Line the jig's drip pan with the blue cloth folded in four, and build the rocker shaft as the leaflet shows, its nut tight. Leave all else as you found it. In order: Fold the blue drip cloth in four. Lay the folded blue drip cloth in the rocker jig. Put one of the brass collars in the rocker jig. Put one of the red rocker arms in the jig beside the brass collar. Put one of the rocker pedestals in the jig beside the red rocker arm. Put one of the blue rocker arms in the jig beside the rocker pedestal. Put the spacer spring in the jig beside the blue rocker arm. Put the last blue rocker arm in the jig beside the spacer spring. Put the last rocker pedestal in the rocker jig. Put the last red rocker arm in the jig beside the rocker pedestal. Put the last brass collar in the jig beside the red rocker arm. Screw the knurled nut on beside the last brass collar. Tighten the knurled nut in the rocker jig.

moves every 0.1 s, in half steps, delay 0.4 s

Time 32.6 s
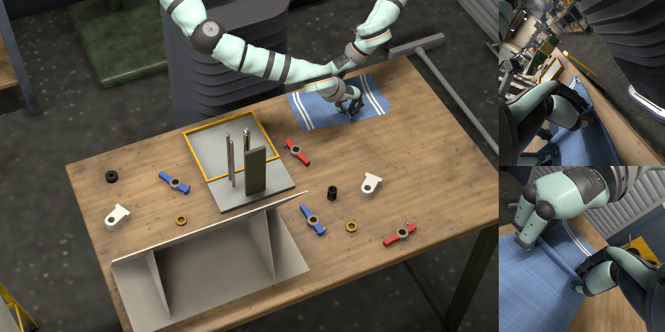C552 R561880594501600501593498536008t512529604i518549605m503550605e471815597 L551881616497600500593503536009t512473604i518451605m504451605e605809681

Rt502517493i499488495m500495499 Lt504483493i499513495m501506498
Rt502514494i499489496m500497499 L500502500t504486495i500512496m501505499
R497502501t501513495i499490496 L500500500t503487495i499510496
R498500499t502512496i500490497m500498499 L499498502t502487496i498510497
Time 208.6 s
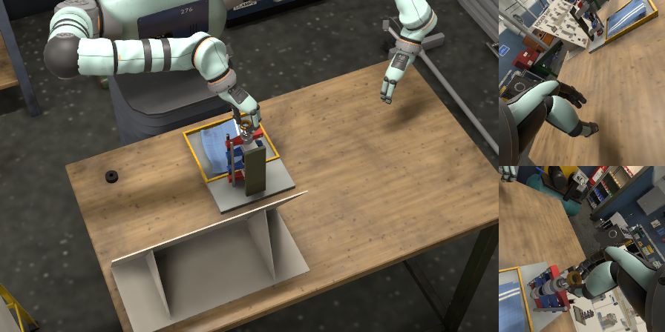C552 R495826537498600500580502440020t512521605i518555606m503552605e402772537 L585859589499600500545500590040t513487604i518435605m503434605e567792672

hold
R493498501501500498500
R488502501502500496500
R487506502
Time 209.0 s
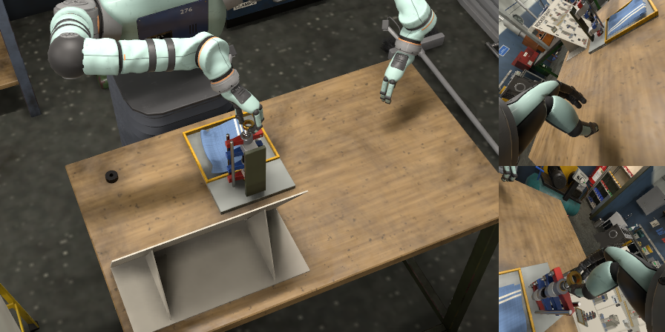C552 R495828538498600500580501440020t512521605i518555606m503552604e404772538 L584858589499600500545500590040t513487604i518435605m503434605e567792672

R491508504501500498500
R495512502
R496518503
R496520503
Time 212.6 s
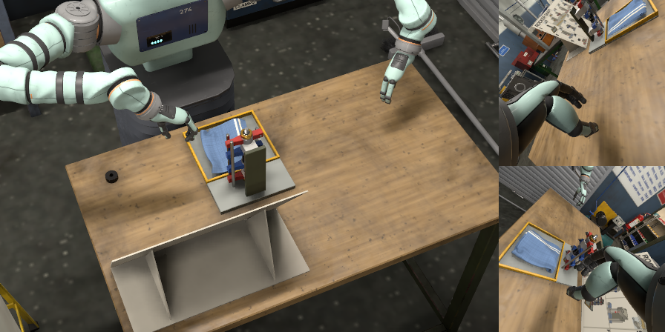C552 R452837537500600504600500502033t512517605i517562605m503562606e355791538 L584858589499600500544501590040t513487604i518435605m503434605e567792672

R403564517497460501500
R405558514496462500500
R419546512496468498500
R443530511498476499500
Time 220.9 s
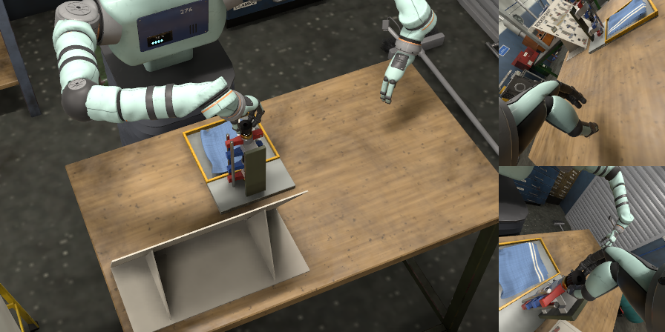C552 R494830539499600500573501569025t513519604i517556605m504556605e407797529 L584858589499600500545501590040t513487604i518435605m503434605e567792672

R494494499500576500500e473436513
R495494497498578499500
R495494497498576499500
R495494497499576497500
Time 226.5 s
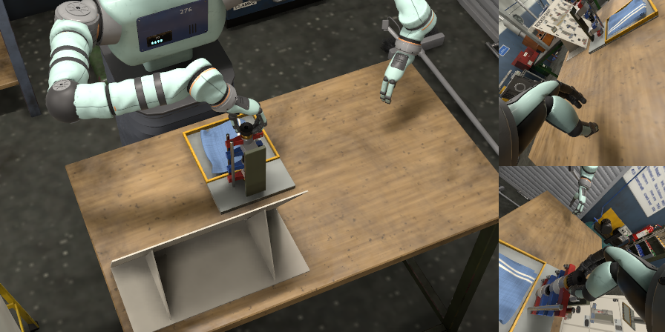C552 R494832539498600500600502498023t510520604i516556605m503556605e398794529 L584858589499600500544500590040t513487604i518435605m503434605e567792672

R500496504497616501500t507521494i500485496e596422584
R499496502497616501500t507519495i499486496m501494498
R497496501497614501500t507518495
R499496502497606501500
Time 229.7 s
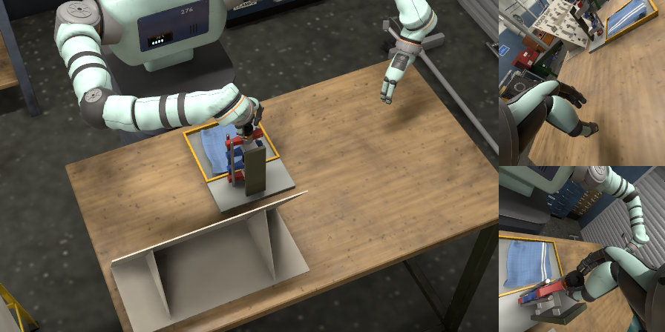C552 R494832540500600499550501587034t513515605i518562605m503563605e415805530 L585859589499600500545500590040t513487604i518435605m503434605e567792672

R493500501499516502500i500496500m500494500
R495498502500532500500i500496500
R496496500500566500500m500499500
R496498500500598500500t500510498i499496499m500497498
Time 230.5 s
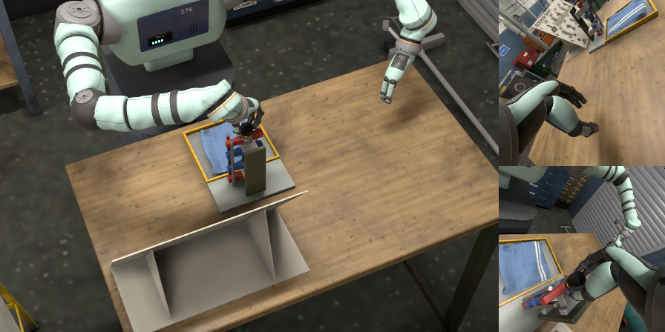C552 R494832540498600499572502569028t513516605i518557605m503557606e408804529 L585858590499600500545501590040t513487604i518435605m503434605e567792672

R498494499498614499500i497477490
R496494498498614499500t503531487i497479492m500484494
R496496500498616499500t504527490i494484494m500486495
R495496497497616501500t504523492i493490496m500488496
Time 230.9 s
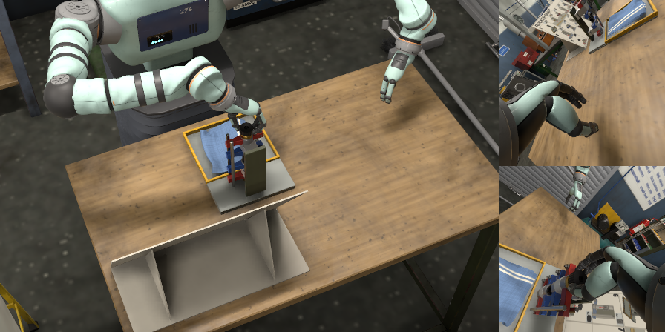C552 R494832539497600500600503491022t513522604i520555605m504557605e398791529 L585858590499600500544501590040t513487604i518435605m503434605e567792672

R493496496497614501500t503519494i494491496m501489496
R488496496497614501500t502516496i497490497m501490497
R488496498497614501500t500514496i497490497m501489496
R488496501497606501500t497514496i498490497
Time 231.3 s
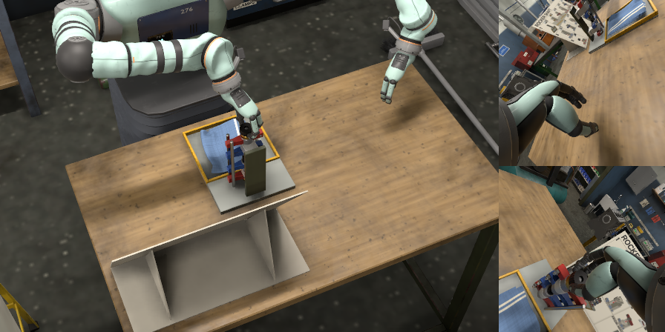C552 R495832539499600502557502418020t512522604i523552604m503558606e409773539 L585859590499600500544501590040t513487604i518435605m503434605e567792672

R491496504499566502500t495514496i498491497m501492497
R493496505499522502500
Rt495516495i498489496m502491497
Rt495519494i498489496 L494494503500500500500
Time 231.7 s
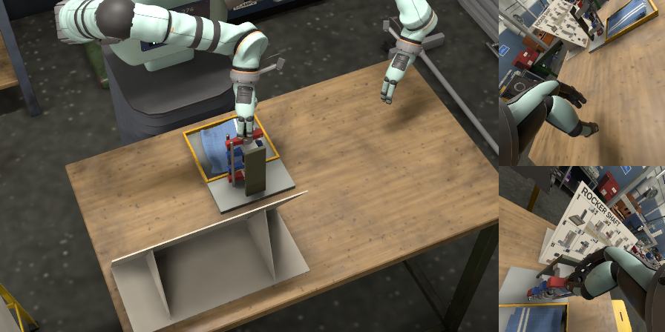C552 R494832537501600502475502403022t518521604i519555605m503556605e429762557 L585859589499600500545500590040t513487604i518435605m503434605e567792672

R492496507500496500500t496515496i498491497m501493497
R492496507500480500500t498505499i499497499m500498499
R493498505501458503500t500499500i500501500m499500500
R493498505502430501500t500498500i500501500m500501500
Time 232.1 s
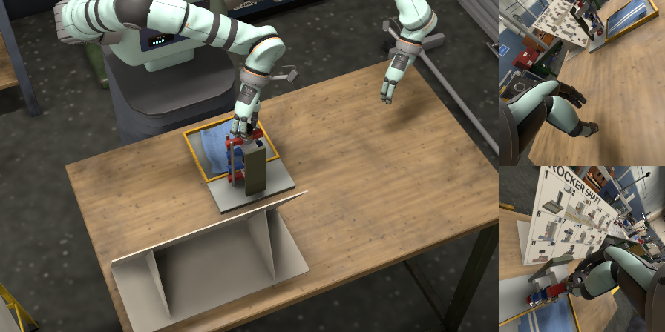C552 R494832537501600501447501415022t517521604i519554605m503556605e436762563 L585859589499600500545500590040t513487604i518435605m503434605e567792672

R495498504502408501500t498498500i500501500m500502500
R496498503502400501500t498498500i500501500m500503500
R498498504503398499500t499496500i500502500m500504500
R500498504501396498500i500502500
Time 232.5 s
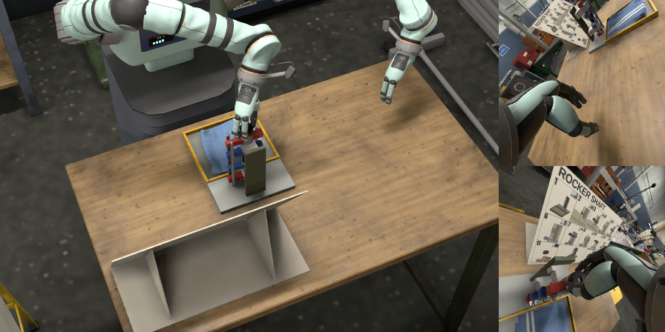C552 R494832537500600500461500408023t519520604i519556605m502557606e433761561 L585858589498600500545500590040t513487604i518435605m503434605e567792672

R497498505501396498500t500498500
R495496504501398498500t499500500m500502500
R495496502501398498500t498501500 L497496501
R494498499502398501500
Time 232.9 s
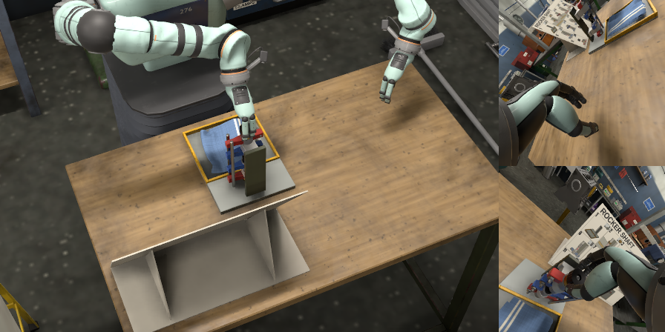C552 R494832538499600501532502405030t517517604i519560605m502560606e416767545 L584858590499600500545500590040t513487604i518435605m503434605e567792672

R496498500502398501500i499501500m501500499
R497496501501396498500t499500500
R497496501502396496500t499500500
R497498501503398499500t498500500
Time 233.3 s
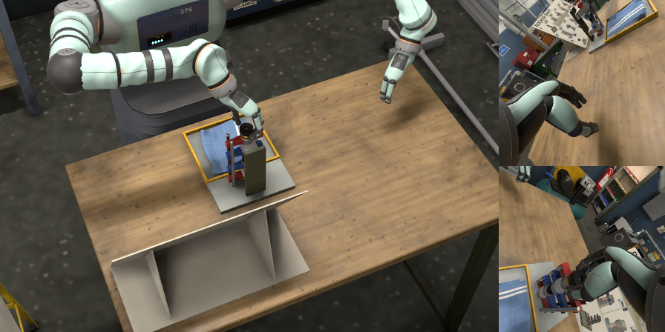C552 R494832539498600500589502455034t516515604i519561605m502562606e400782533 L584858590498600500544501590040t513487604i518435605m503434605e567792672

R497500501503398499500
R499498502503396499500
R498498504503402499500
R498498504500440500500
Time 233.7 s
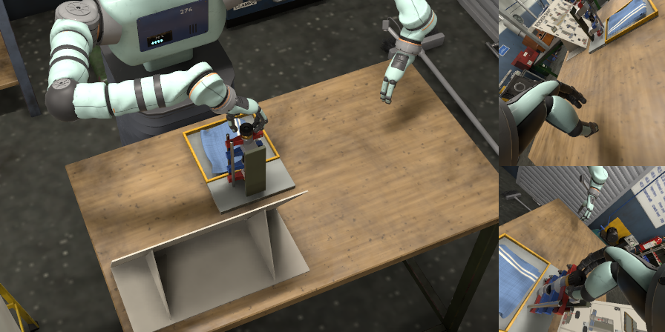C552 R494832539498600499595502530033t515516604i518562605m503562605e399798528 L585858589499600500544500590040t513487604i518435605m503434605e567792672

R496498503500478500500
hold
hold
hold
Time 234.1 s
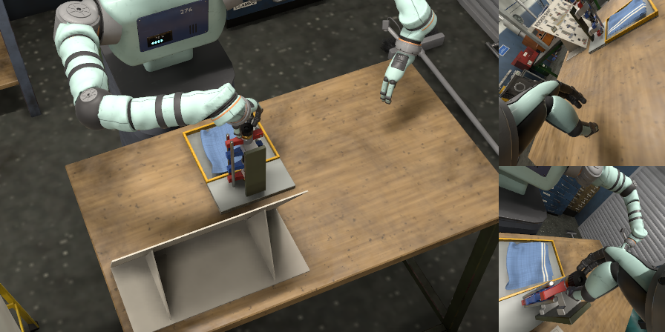C552 R493832540499600499548501587034t513516604i518562605m503562605e415805530 L585858589499600500544500590040t513487604i518435605m503434605e567792672

hold
hold
R499496502
hold
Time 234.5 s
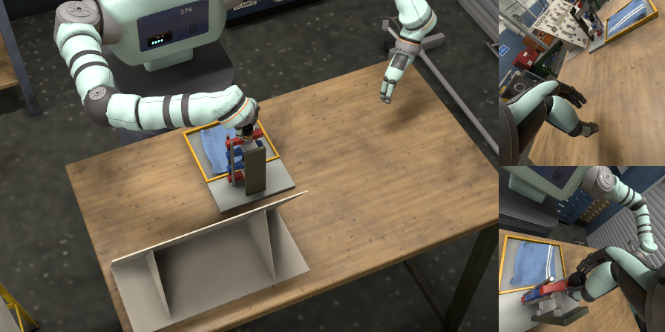C552 R493832540499600499540501592034t513516604i518562605m503562605e417804531 L584858589499600500544500590040t513487604i518435605m503434605e567792672

hold
R497496501498502499500t499503500i500497500m500498500
R497496496498506499500t499505500i500495500m500496500e500512500
R497498496501516498500m500496500e493522496
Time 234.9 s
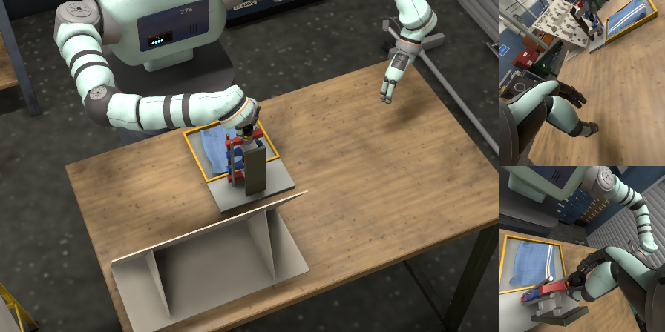C552 R494832540499600499540501592034t513516604i518562605m503562605e417804531 L585858589498600500544500590040t513487604i518435605m503434605e567792672

R497498501501532498500t500504500i500495500m500496500
R497498501500566500500t500499500i500501500m500496500
R497498501500598500500t501507499i499496499m500499500
R496498503498610499500t503521494i499486496m500495498
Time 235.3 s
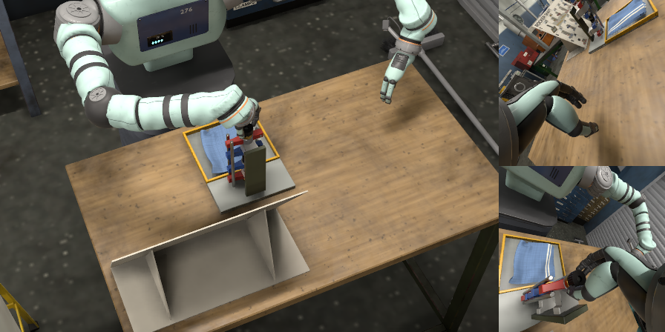C552 R494832539499600499543501590029t513518604i518559605m503560605e417805531 L585858589498600500544500590040t513487604i518435605m503434605e567792672

R496496503499614497500t505534486i499477491m500490496
R497496501501614498500t506536483i499475489m501489495
R499496502501612498500t506536483i498474489m501488495
R499494502499614497500t506535484i497475490e522422523
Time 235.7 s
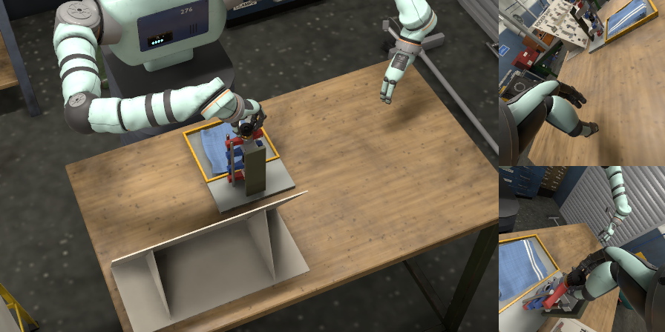C552 R494833539498600499585502552026t512519604i518559605m503558605e406806528 L584858589498600500545500590040t513487604i518435605m503434605e567792672

R499494502498614499500t507533485i496478491m500489496
R500496500498614499500t508530487i493482493
R498496499498614499500t510526491i492487495m500491497
R496494498497614501500t510522493i494488496m501492498e593420577
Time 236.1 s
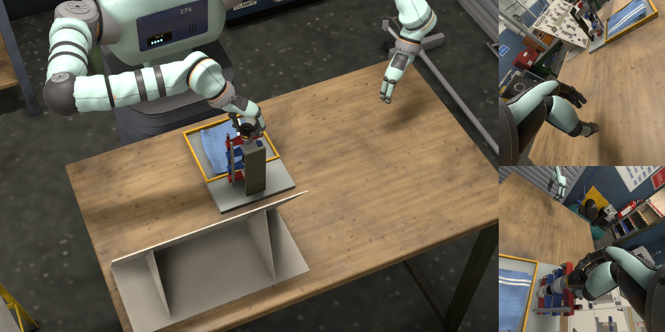C552 R494833538498600501595502470021t510522604i523555605m503557604e398792529 L584858589498600500544500590040t513487604i518435605m503434605e567792672

R496494495499616502500t509520494i496487496m502494498
R495494497497616501500t507518495i497487496
R495494497497606501500t504517495i498488496m501495498
R496494500497566501500m501496499
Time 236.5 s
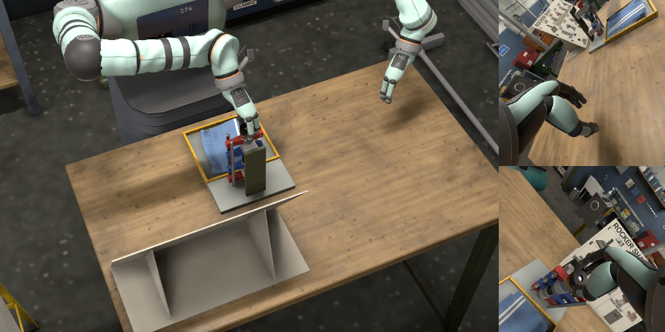C552 R494833538500600502539502408022t510522604i520556605m502557605e411775538 L585858590498600500544500590040t513487604i518435605m503434605e567792672

R497494501497524501500t501520494i498488496m501495498
hold
Rt501518495i499489497m500495498
R496494500500496500500t501514497i500491498m500496499
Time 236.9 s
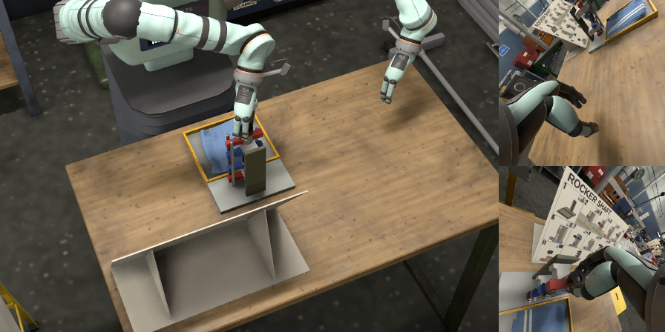C552 R493833538501600501461502408024t515520604i518556605m503557605e430764556 L585859590498600500544500590040t513487604i518435605m503434605e567792672

R496494500500480500500t500505499i500497499m500499500
R497496501500460500500t500499500i500501500m500501500
R497496501500430500500m500502500
R497498501500404500500t499498500i500502500m500502500
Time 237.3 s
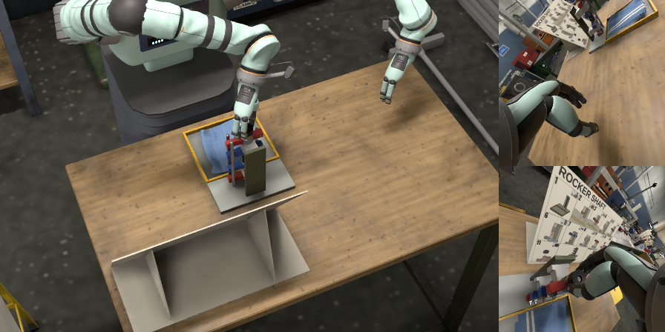C552 R493833538501600501457501410024t515520604i517556605m503557605e433763559 L584858589498600500545500590040t513487604i518435605m503434605e567792672

R497498501500392500500t499498500i500502500m500503500
R497498501501390498500t499497500i500504500m500503500
R496498503501390498500i500503500
R496500503500390500500
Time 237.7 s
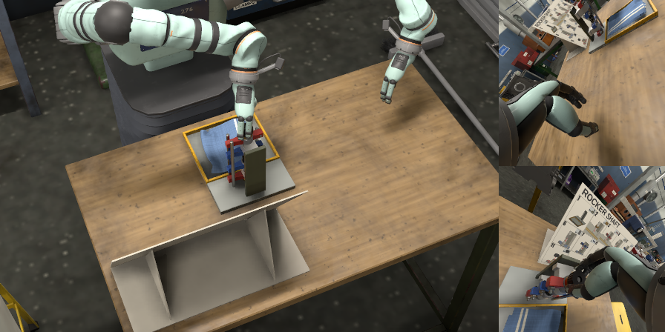C552 R494832537500600501497501400028t516518605i518558605m503558605e426764553 L585858589498600500545501590040t513487604i518435605m503434605e567792672

R496498503502390501500t499500500
R496498503503390499500m500501500
R496498503501390498500t498501500
R495498502501390498500
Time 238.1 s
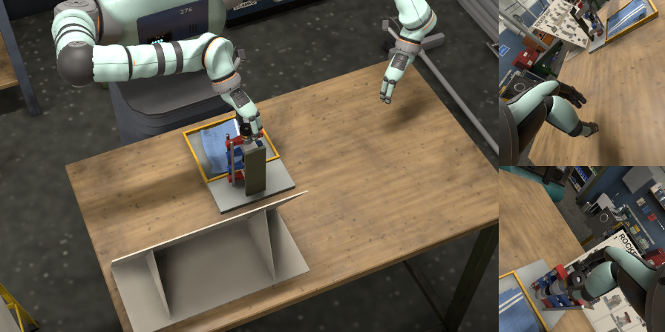C552 R494832538499600500572501430034t515515605i518562605m503561605e407777536 L584858589499600500544500590040t513487604i518435605m503434605e567792672

R496498503503390499500
R497498501503388499500
R497498501503388499500
R498498504502396501500
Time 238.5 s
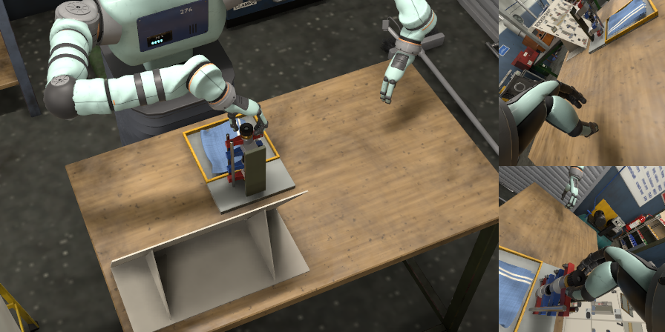C552 R494832539498600499600502506034t514515605i518562605m503562605e398794529 L584858589499600500544500590040t513487604i518435605m503434605e567792672

R497496505502436501500
R497496505502476501500
R496498503500496500500
hold
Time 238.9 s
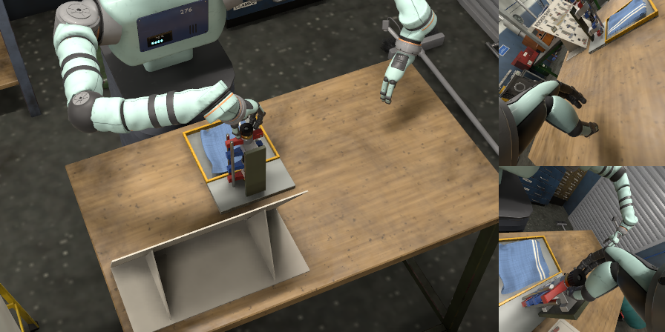C552 R494832539500600499563501578034t513516605i518562605m503562605e408805529 L585858589499600500544500590040t513487604i518435605m503434605e567792672

hold
R496496503500502500500t500504500i500497500m500498500
R498496504502506501500t500506500i500495500m500495500
R496496503502516501500t500506500i500495500
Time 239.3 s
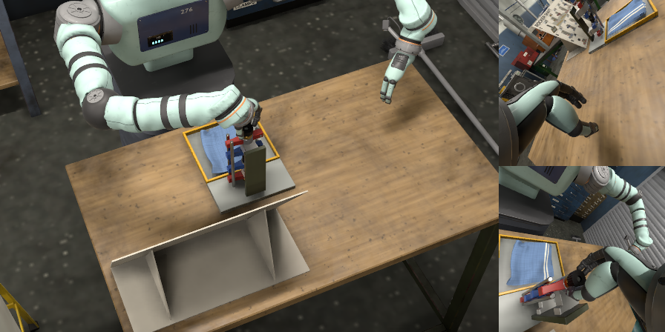C552 R494832539500600499546501589034t513516605i518562605m503562605e416806531 L584858589499600500545500590040t513487604i518435605m503434605e567792672

R495496502500532500500t500501500i500495500m500495500
R496498503499566502500t500502499i500499500m500501500
R497498501499598502500t502516496i500490498m500496499
R496498500498612499500t504531489i499482494m501492497
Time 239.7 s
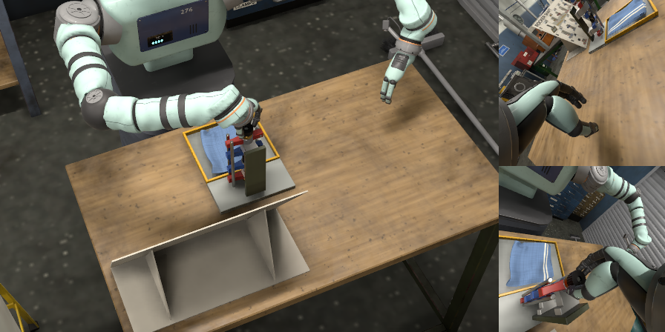C552 R494832539499600500550501587028t513518605i518559605m503559605e415806531 L585858589498600500544500590040t513487604i518435605m503434605e567792672

R496496503499614497500t505538483i499476490m501488495
R499496502499612497500t504535484m501487495
R500496500499612497500t504532486i498478491m500488495
R500496500499614497500t505530487i496480492
